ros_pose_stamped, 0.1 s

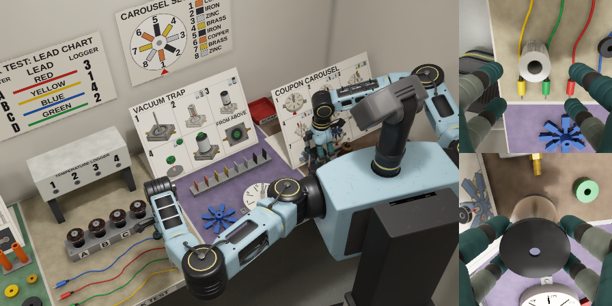R 440 -7 104, -1 -1 -100, -99 -16 1, 41, tips 19 -29 131, 19 28 131, -19 29 131, -19 -29 131. L 223 538 123, 0 0 -100, 96 27 0, 55, tips 19 36 131, 19 -35 131, -19 -35 131, -19 36 131. Base. Camera -628 509 1315, 69 -13 -71, -24 -97 -5
right_pose: {position: {x: 0.4404, y: -0.0075, z: 0.1037}, orientation: {x: 0.763, y: -0.646, z: 0.000, w: 0.005}}
right_gripper: {position: 0.0411}
right_thumb: {thumb_x: 0.0189, thumb_y: -0.0290, thumb_z: 0.1309}
right_index: {index_x: 0.0186, index_y: 0.0283, index_z: 0.1311}
right_middle: {middle_x: -0.0186, middle_y: 0.0285, middle_z: 0.1310}
right_ring: {ring_x: -0.0186, ring_y: -0.0293, ring_z: 0.1309}
left_pose: {position: {x: 0.2233, y: 0.5381, z: 0.1231}, orientation: {x: -0.606, y: -0.795, z: -0.001, w: 0.002}}
left_gripper: {position: 0.0550}
left_thumb: {thumb_x: 0.0186, thumb_y: 0.0358, thumb_z: 0.1312}
left_index: {index_x: 0.0186, index_y: -0.0354, index_z: 0.1314}
left_middle: {middle_x: -0.0186, middle_y: -0.0354, middle_z: 0.1315}
left_ring: {ring_x: -0.0186, ring_y: 0.0359, ring_z: 0.1312}
base: {forward: 0.0000, left: 0.0000, turn_left: 0.000}

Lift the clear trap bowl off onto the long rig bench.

right_pose: {position: {x: 0.4398, y: -0.0079, z: 0.0734}, orientation: {x: 0.763, y: -0.646, z: 0.000, w: 0.001}}
right_gripper: {position: 0.0262}
right_thumb: {thumb_x: 0.0186, thumb_y: -0.0193, thumb_z: 0.1290}
right_index: {index_x: 0.0186, index_y: 0.0116, index_z: 0.1272}
right_middle: {middle_x: -0.0186, middle_y: 0.0131, middle_z: 0.1273}
right_ring: {ring_x: -0.0186, ring_y: -0.0125, ring_z: 0.1269}
left_pose: {position: {x: 0.2231, y: 0.5384, z: 0.1228}, orientation: {x: -0.606, y: -0.795, z: 0.000, w: 0.001}}
left_gripper: {position: 0.0555}
left_thumb: {thumb_x: 0.0186, thumb_y: 0.0363, thumb_z: 0.1313}
left_index: {index_x: 0.0186, index_y: -0.0357, index_z: 0.1315}
left_middle: {middle_x: -0.0186, middle_y: -0.0357, middle_z: 0.1315}
left_ring: {ring_x: -0.0186, ring_y: 0.0363, ring_z: 0.1313}
